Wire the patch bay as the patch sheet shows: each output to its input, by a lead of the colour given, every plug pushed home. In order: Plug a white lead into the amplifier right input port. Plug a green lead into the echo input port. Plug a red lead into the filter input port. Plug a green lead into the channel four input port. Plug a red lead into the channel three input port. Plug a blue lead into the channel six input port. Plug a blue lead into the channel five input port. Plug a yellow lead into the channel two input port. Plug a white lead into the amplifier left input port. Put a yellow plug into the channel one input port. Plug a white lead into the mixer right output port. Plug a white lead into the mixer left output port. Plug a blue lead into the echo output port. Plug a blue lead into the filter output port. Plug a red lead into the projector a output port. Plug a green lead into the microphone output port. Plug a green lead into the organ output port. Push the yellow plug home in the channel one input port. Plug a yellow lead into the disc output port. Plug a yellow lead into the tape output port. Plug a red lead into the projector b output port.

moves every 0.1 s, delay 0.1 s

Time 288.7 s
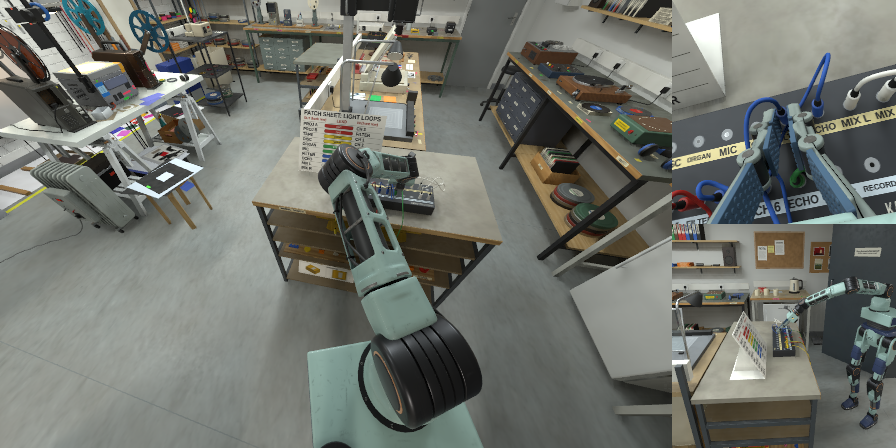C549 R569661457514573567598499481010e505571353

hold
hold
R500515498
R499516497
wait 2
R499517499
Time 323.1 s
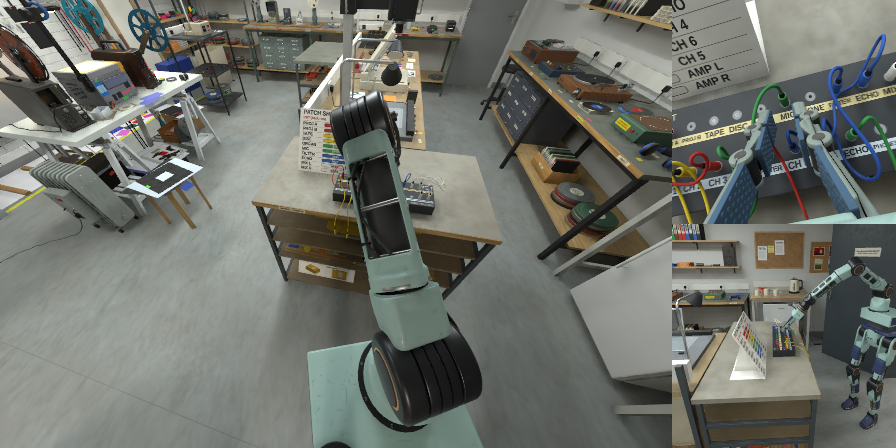C550 R548647447513576564598499481021e511538340

R492460461e494457464
R493461462e496460462
R493461461e496462459
R494464464e494468460
R496477477e495482474
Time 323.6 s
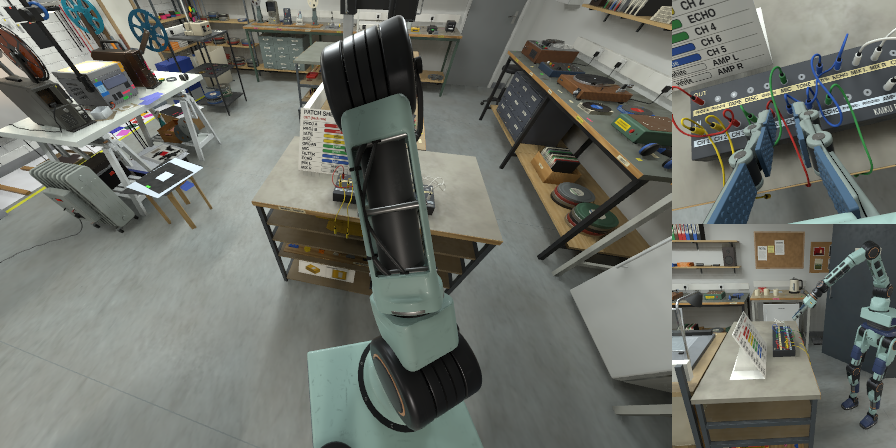C550 R544625427513576564598499482022e509516319

R499494492e496495492
Re497501500
hold
hold
hold
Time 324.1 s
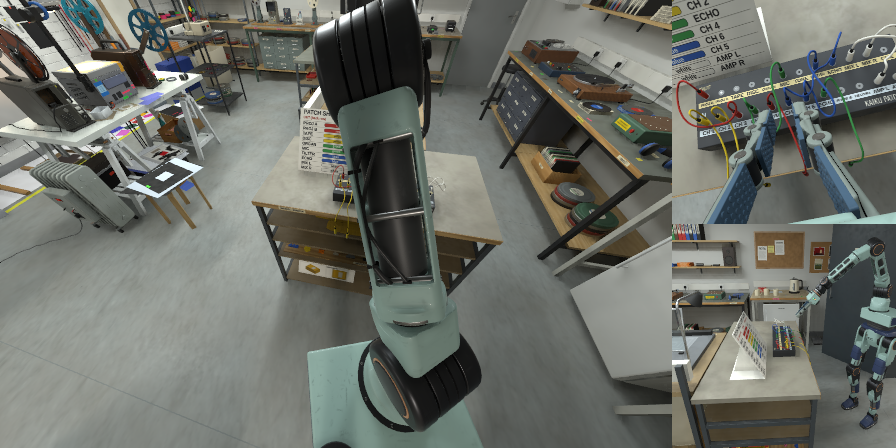C550 R544623425513576563598499481021e508515317

R500500500
R500506488499500501514
R499517467497500501500e513489490
R499526453495500501500
R499530451495500501500
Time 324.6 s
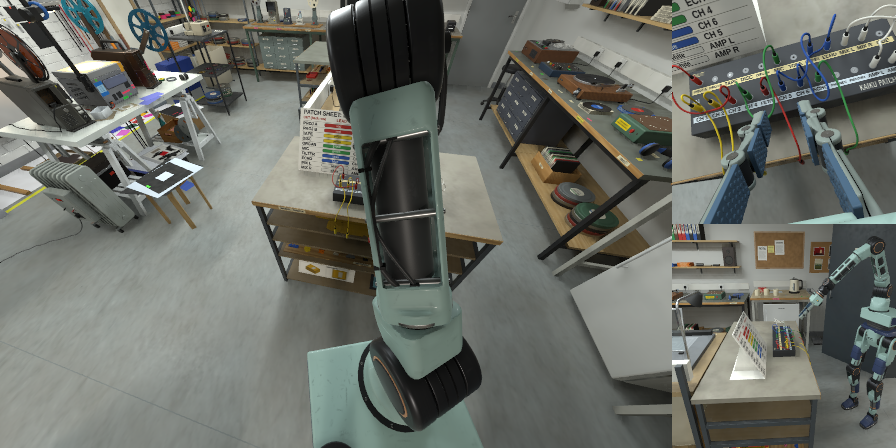C550 R543630413512579560598499481036e511512313

R502535457495500501500
R505539463495500500500
R510542471496500500500
R513546477497500499500e471537531
R516548485498500498500e474546536
